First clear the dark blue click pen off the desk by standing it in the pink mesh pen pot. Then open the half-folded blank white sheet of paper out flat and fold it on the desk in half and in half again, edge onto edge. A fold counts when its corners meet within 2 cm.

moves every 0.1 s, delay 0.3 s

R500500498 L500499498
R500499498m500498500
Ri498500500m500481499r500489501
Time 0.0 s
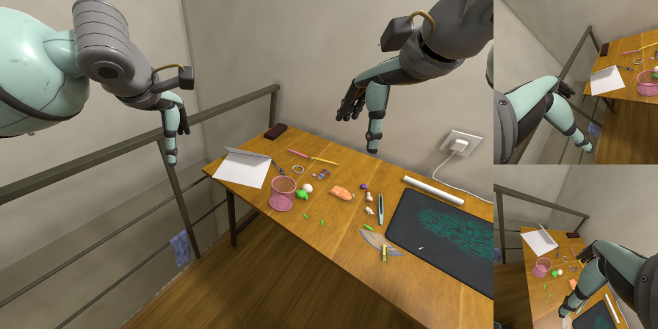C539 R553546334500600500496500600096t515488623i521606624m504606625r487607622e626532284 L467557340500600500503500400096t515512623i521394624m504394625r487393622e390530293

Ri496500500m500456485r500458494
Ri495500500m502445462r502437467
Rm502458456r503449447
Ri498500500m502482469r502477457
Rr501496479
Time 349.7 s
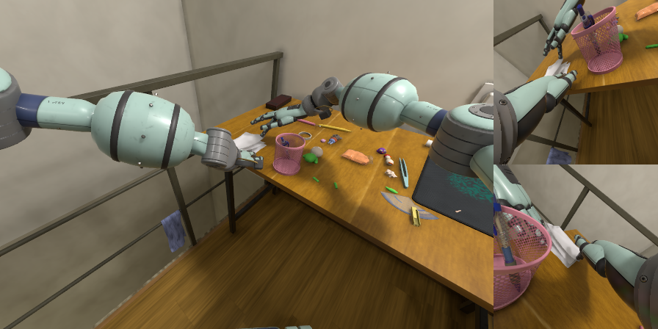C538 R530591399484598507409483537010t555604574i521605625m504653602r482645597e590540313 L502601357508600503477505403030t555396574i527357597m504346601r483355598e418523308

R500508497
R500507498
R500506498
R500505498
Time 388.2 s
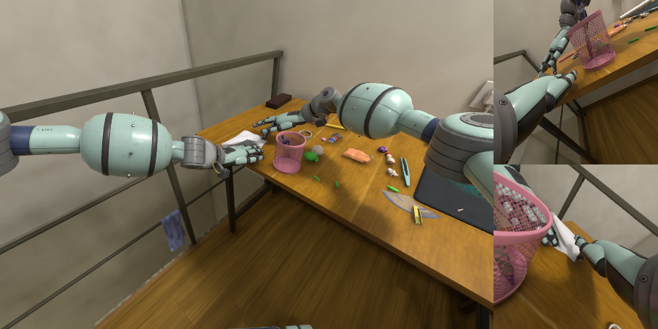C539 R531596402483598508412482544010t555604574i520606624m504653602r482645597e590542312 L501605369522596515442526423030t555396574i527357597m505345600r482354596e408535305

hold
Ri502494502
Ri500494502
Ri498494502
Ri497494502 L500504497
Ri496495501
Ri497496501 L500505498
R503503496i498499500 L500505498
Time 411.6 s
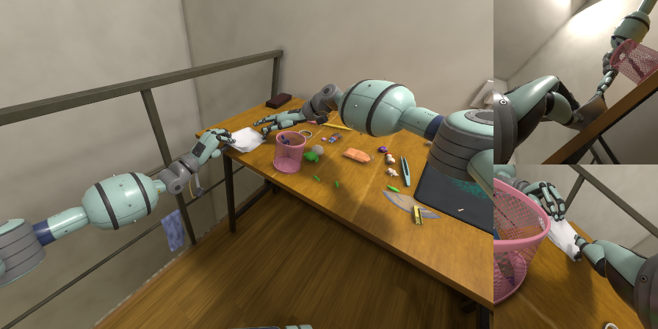C539 R531594402484598508412483544008t555604574i525602626m504653602r482645597e590540312 L490586389561531573470594486000t515463625i521449626m503449625r487452622e399580291

R506483500499499497500
R510481500498499496500
R511481499498499496500
R515481498498499496500
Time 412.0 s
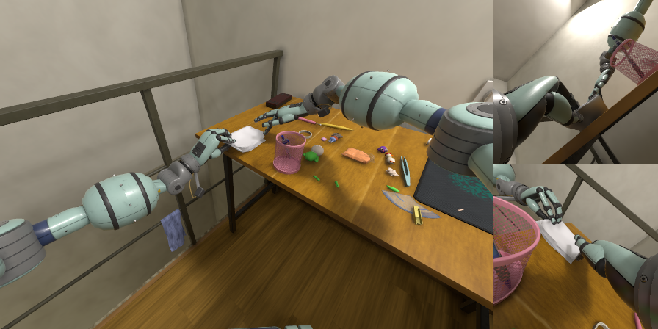C539 R533589402487599507412486544010t555604574i521605624m504653602r482645597e589537312 L490586389561530573470594486000t515463625i521449626m503449625r487452622e399580291

R511487497
R505493496
R501499496
hold
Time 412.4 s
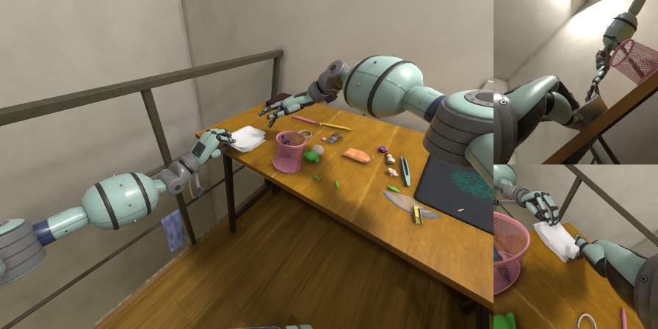C539 R539581404492600504410491543010t555604574i521606624m504653602r482645597e585533313 L490586389561530573470594486000t515463625i521449626m503449625r487452622e399580291

hold
hold
R496503495501501501500
R494505494
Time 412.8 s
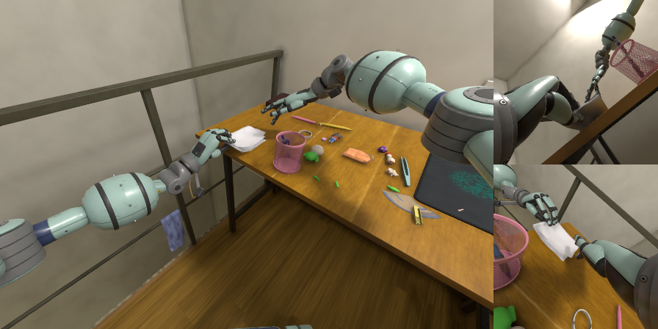C539 R539581404492600503410492543010t555604574i521606624m504653602r482645597e585533313 L490586389561530573470594486000t515463625i521449626m503449625r487452622e399580291

R502497495500500499500
R512486496499499497500
R518480497499499497500
R518482496499499497500
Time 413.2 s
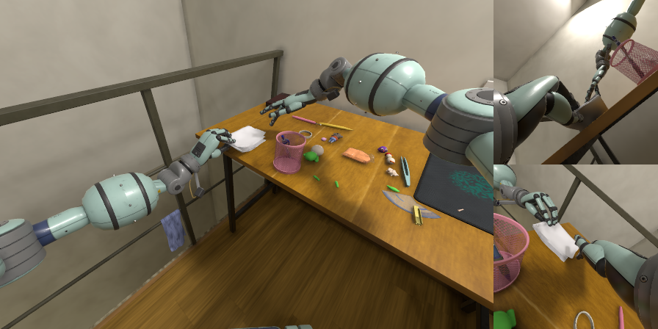C539 R538582403492600504410491544010t555604574i521606624m504653602r482645597e586534313 L490586389561530573470594486000t515463625i521449626m503449625r487452622e399580291

R515486495499499498500
R509491494499500498500
R504496493
R501498493500500499500
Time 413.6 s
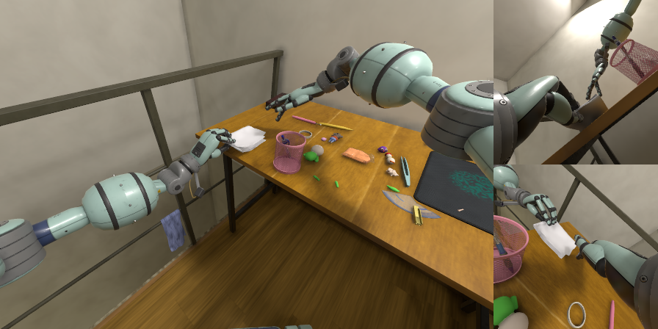C539 R545575404496600502410495542010t555604574i521606624m504653602r482645597e583531314 L490586389561530573470594486000t515463625i521449626m503449625r487452622e399580291

hold
hold
hold
hold
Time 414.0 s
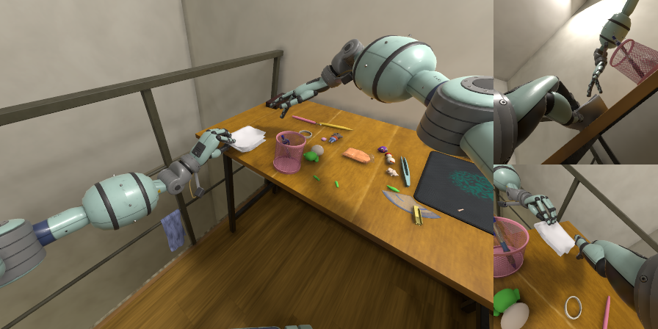C539 R547574404497600501409497542010t555604574i521606624m504653602r482645597e581530314 L490586389561530573470594486000t515463625i521449626m503449625r487452622e399580291

hold
hold
R499500492
hold
R500499492
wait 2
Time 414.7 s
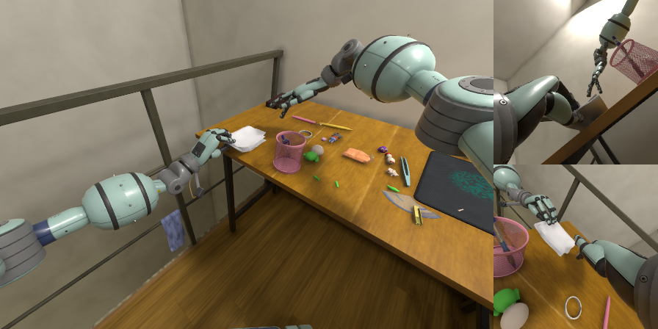C539 R546574404497600501409497542010t555604574i521606624m504653602r482645597e582530314 L490586389561530573470594486000t515463625i521449626m503449625r487452622e399580291

L500496497500500498500
L500492497500499496500
L500487496500499493500
L500484495499498490500
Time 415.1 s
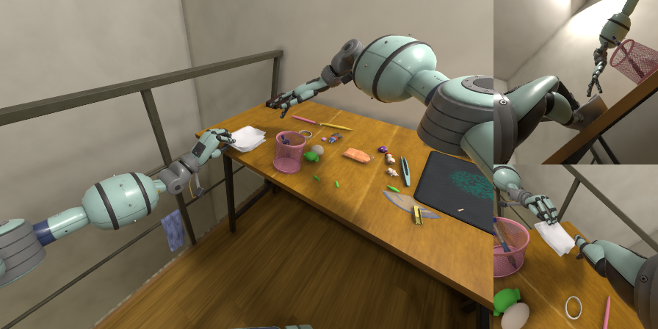C539 R546574404497600501409497542010t555604574i521606624m504653602r482645597e582530314 L490586389561530573471595486000t515463625i521449626m503449625r487452622e399580291

L500484494498497488500
L501485494497497487500
L502487494495496486500
L503489495492496485500
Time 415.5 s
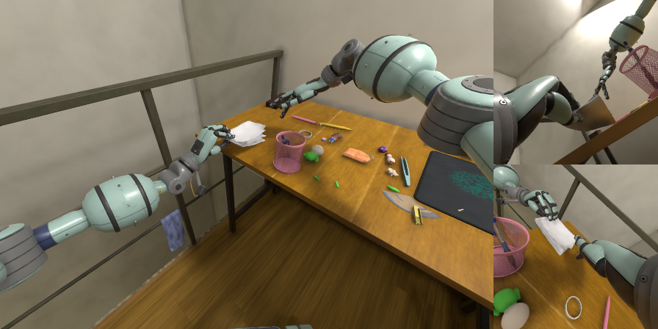C539 R547574404497600501409497542010t555604574i521606624m504653602r482645597e582530314 L490580388562523575484597483000t515463625i521449626m503449625r487452622e400583289

L503491495491496484500
L502491496491495484500
L502492496491495484500
L502492495491495484500
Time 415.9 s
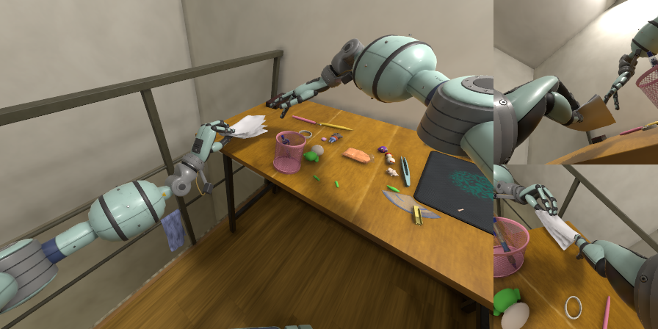C539 R547574404497600501409497542010t555604574i521606624m504653602r482645597e582530314 L491576387563518576505596473000t515463625i521449626m503449625r487452622e403591286

L501492496491495485500
L501492496490496485500
L501493497489497485500
L501495498489497485500
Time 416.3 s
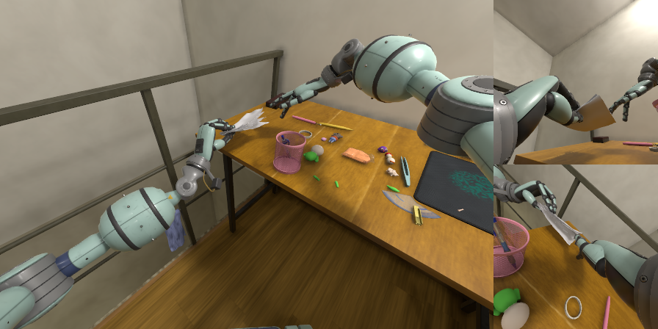C539 R547574404497600501409497542010t555604574i521606624m504653602r482645597e582530314 L491573386561515578528588461000t515463625i521449626m503449625r487452622e409598283

L500496499489497485500
L500496499489497485500e512502505
L500495499489497486500e511500506
L500494499489497486500e513501506
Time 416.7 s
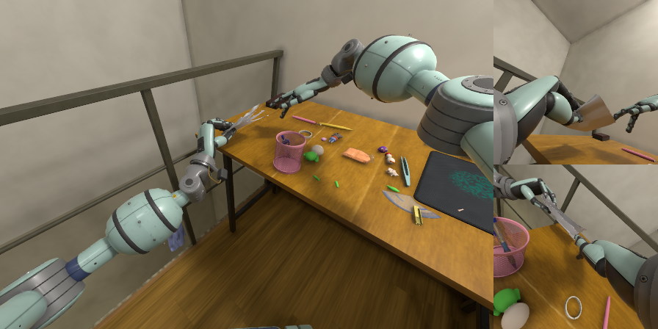C539 R547574404497600501409497542010t555604574i521606624m504653602r482645597e582530314 L491571385561514578548572450000t515463625i521449626m503449625r487452622e413601283

L500496498489497485500e514502505
L500497498489497485500
L500497499489497486500
L501497499489497486500
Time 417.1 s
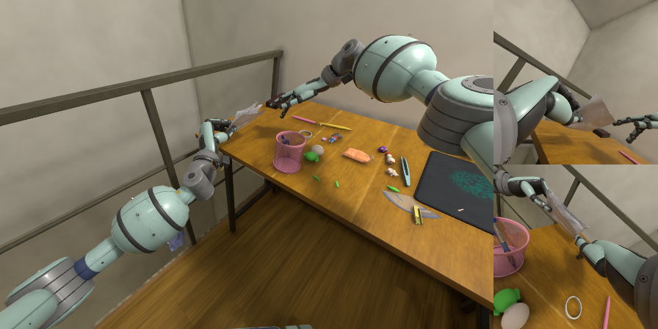C539 R547574404497600501409497542010t555604574i521606624m504653602r482645597e582530314 L491570385561514578563551442000t515463625i521449626m503449625r487452622e416601284

L501497498489497485500
L500497499489497485500
L500498499489497486500e513499507
L500498499490498487500
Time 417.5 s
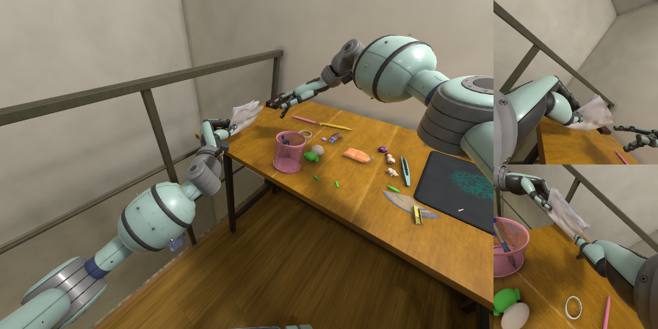C539 R547574404497600501409497542010t555604574i521606624m504653602r482645597e582530314 L491569385561514578574527438000t515463625i521449626m503449625r487452622e422603285

L500497499492498490500
L500497499495498493500
L501498498497499497500
hold
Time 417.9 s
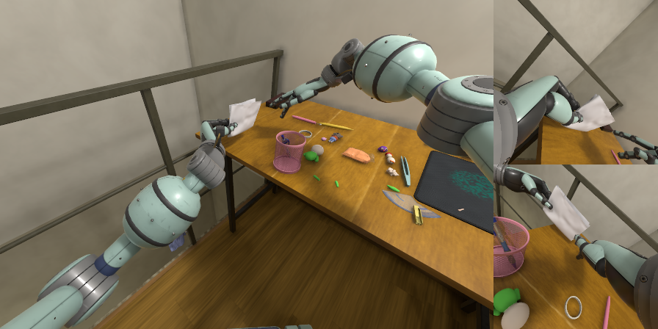C539 R547574404497600501409497542010t555604574i521606624m504653602r482645597e582530314 L491568385561514578578504438000t515463625i521449626m503449625r487452622e426603286

hold
hold
hold
L499499500
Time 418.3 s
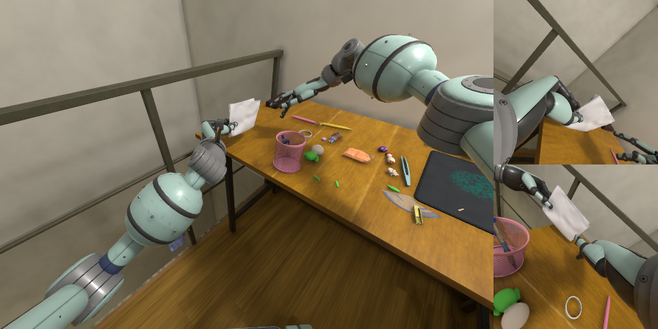C539 R547574404497600501409497542010t555604574i521606624m504653602r482645597e582530314 L491568385561514578579500439000t515463625i521449626m503449625r487452621e427603287

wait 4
L500499499499500498500
L500499499497500495500
L500500498493499491500
L500500498490499488500
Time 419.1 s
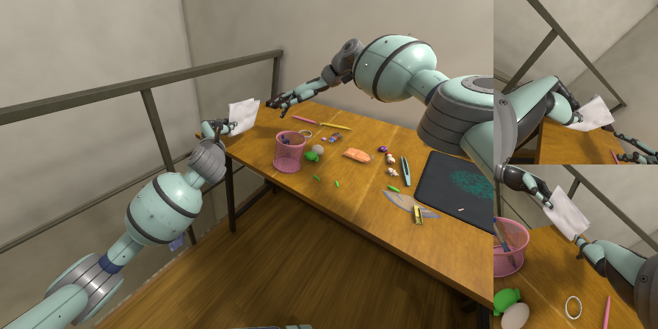C539 R547574404497600501409497542010t555604574i521606624m504653602r482645597e582530314 L491568386561514578579500439000t515463625i521449626m503449625r487452621e427603287

L501500498489499486500e512497505
L501500499489498486500
L500500499489498486500
L500501499488499486500
